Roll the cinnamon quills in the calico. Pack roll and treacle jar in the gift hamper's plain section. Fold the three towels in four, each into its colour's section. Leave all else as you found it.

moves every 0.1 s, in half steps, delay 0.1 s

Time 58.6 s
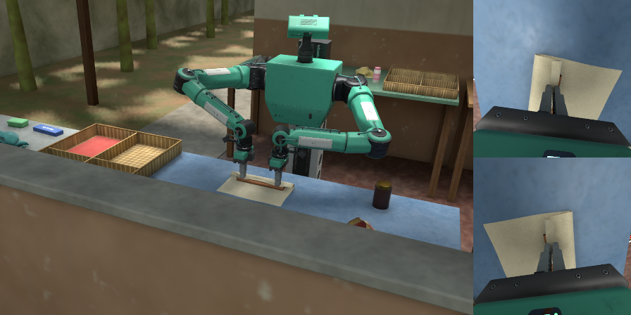C524 R512720686500600500540500592004e448632744 L548720670500600500460501408004e641666661

hold
hold
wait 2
R500502498 L500502498
R497500495 L499502494
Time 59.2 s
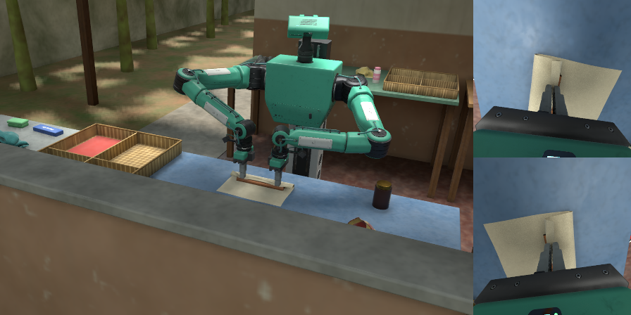C524 R512720685500600500540500592004e448632744 L548720670500600500460500408004e641666661

R496500493 L496500493
R496500491 L496500493
R496500493 L496500493
R496500493 L496500493
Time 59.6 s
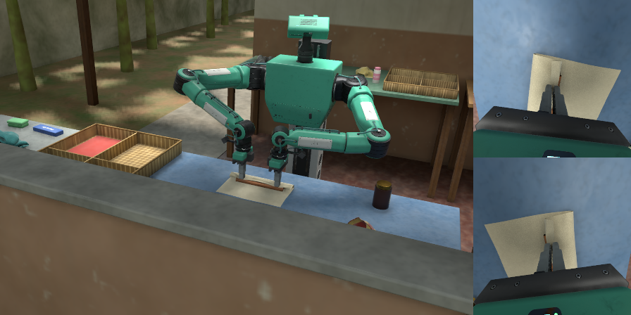C524 R511720684500600500540500592004e448632744 L548720668500600500460501408004e640666661

R496500493 L496500491
R498500490 L496500491
R498500490 L496500491
R496500493 L496500493
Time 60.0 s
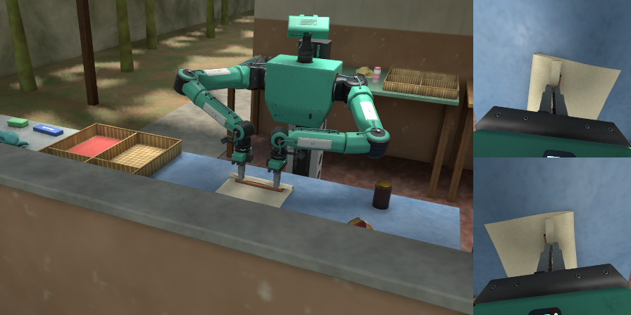C524 R510720682500600500540500592004e449633743 L547720666500600500460501408004e639666661

R496500493 L496500493
R496500493 L496500493
R499500494 L499500494
R500500498 L500500498
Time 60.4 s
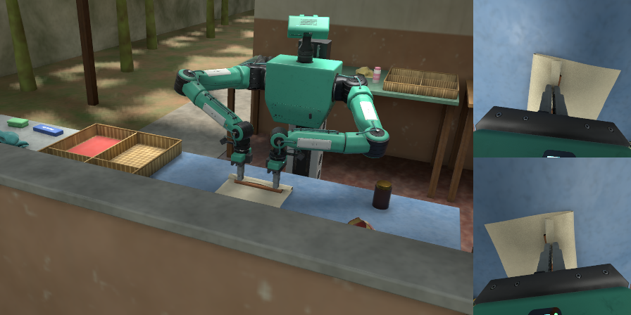C524 R509720680500600500540500592004e449633743 L546720664500600500460501408004e639666661

hold
hold
hold
R488482503500500498504 L509484494498500500504
R478466501500500498507 L514472487498500500507
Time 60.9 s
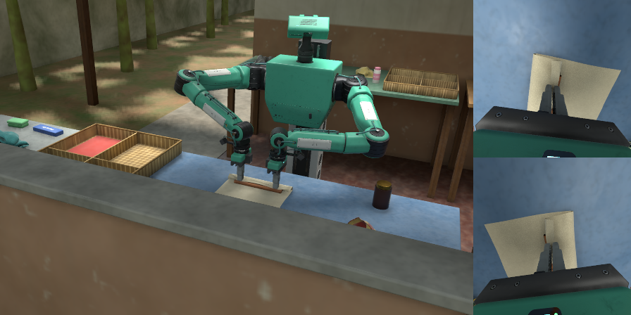C524 R508719680500600500540500592006e448633744 L547719663500600500460500408006e639665661

R478470482 L500474473
R480486463500500500504 L487486460500500500504
R482496455 L480494455
R482496455500500500505e518500480 L480496455500500500505
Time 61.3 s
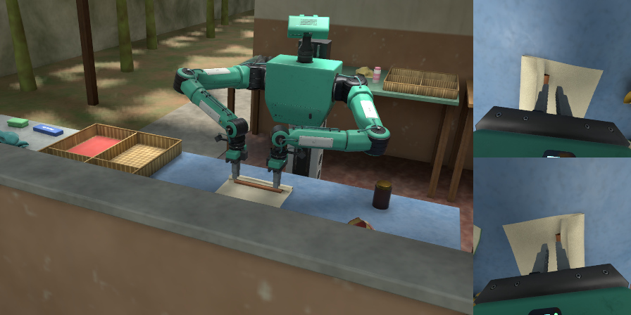C524 R503715673501600500540499592015e449632744 L545715655500600500460500408015e637663660

R482494455 L480494457
R482492455 L482494455
R482502455 L482502455
R482512455 L482512455e472496502
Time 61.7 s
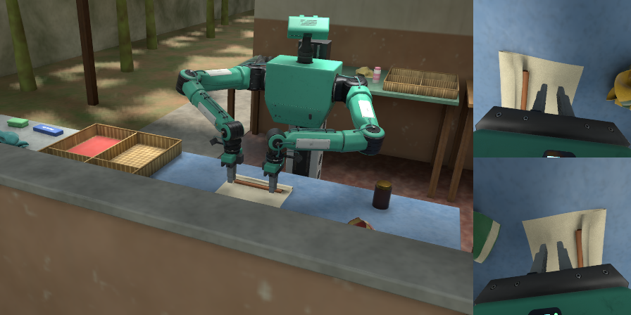C524 R499715663501600500539499592020e452633739 L540715645500600500460500408020e632662660

R482516455 L480516453
R483516459500500502504 L480512457498500502504
R491508475 L491508475
R498500492498500500500 L498502492498500500497
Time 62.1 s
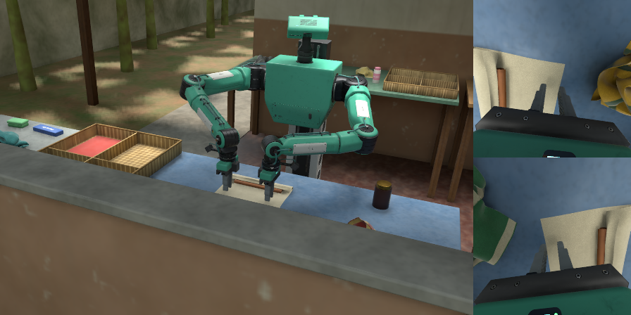C524 R496718654500600501539499592024e457637735 L536719636500600500460500408024e627662661

R500498502498500500497
R500498502
hold
hold
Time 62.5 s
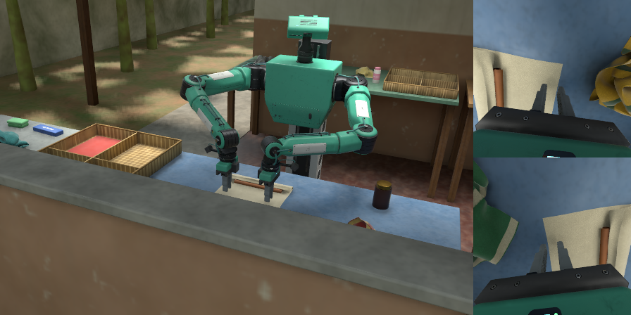C524 R496718654500600500539499592021e457637735 L536718636500600500460500408021e627662661

hold
hold
R499504504 L502504502
R499512506 L502512502
R501516506 L502516502
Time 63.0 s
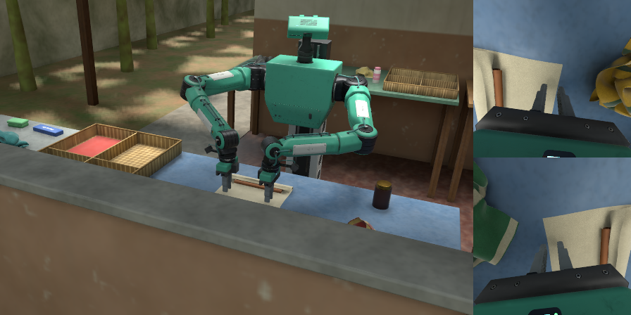C524 R495720654500600500539500592021e456638735 L537720636500600500460500408021e627663661

R501516506 L502514502
R499514506 L502512502
R499512506 L502512502502500500500
Re503502497 L502508502
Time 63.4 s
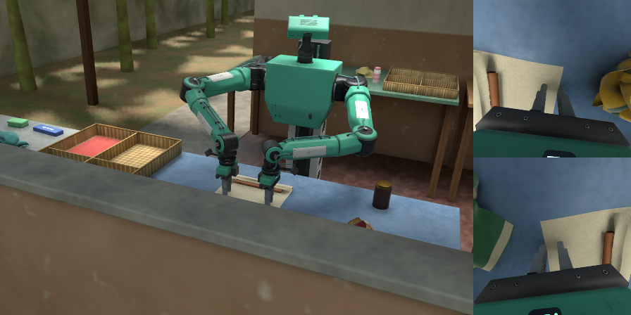C524 R495723655500600500539499592021e456640735 L537723636500600500460500408021e627664662

hold
hold
R501500504
hold
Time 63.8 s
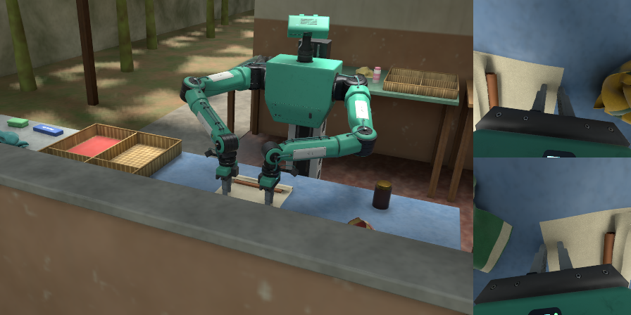C524 R495724656500600500539500592021e456639735 L537724636500600501460501408021e627664662

hold
L500498502
R500502502 L500500502
R500504502 L500504502
R502504502 L502506502
R502504502 L502504502
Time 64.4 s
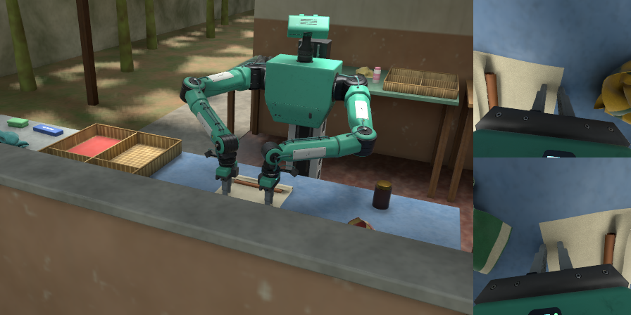C524 R495724656500600500539500592021e456640735 L537724636500600500460500408021e627664662

R500504500 L502506502
R500506500
L500504502
R500504502500500500496 L500504502500500500496
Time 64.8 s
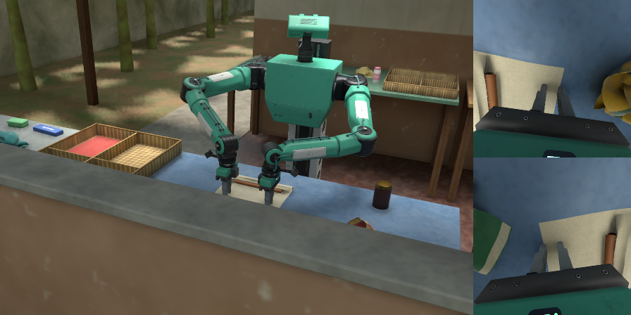C524 R495725656500600500539500592021e456640735 L537724636500600500460500408021e626664662

R501504504 L503504503
R501504504500500500494 L503506505500500500494
R503504505 L503504505
R503504505500500500497 L503504503500500500497
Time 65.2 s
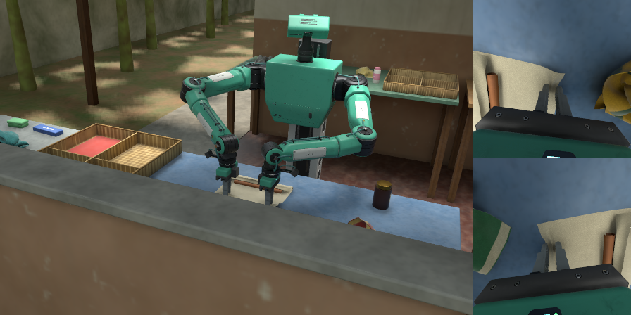C524 R495725656500600500539500592014e456640735 L537724637500600500460500408013e627665662

L503504505
R501502506500500500497 L503504505500500500497
hold
R501504506500500500497 L503504503500500500497
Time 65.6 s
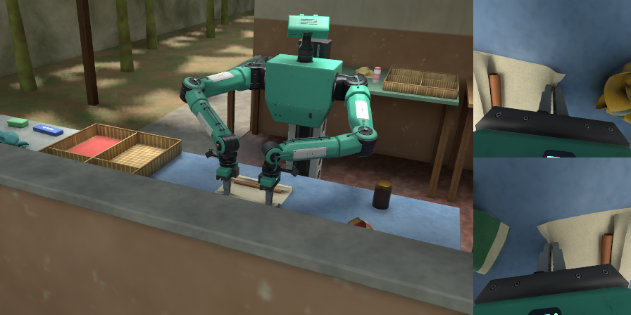C524 R496725656500600500540500592005e456640736 L537724637500600500460500408005e627665662

R503504505 L505504505
R503504505 L505504505
R503504505 L503504505
R501504506 L503504505
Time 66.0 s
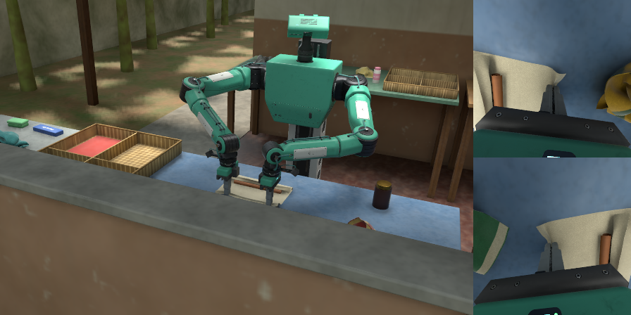C524 R496725657500600500540500592002e455640736 L537724638499600500460500408002e628665662

R501504506500500500504 L503504503502500498504
hold
hold
hold
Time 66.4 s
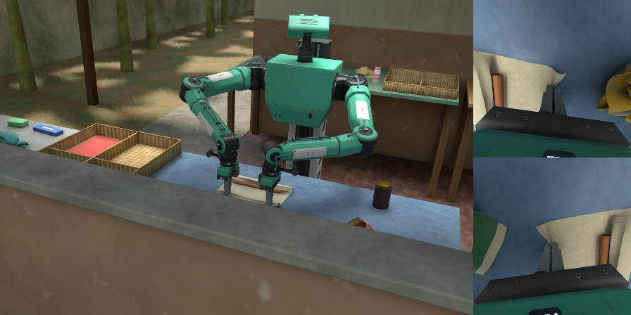C524 R496725657500600500540500592002e455640736 L538724638500600500460500408002e627665662

hold
R501492506498500500500 L506492507496500501500
R504480507496500501500 L508480510495500503500
R504468509495500503500 L508470510493498504500
R504466511495500503500 L506468511492498502500
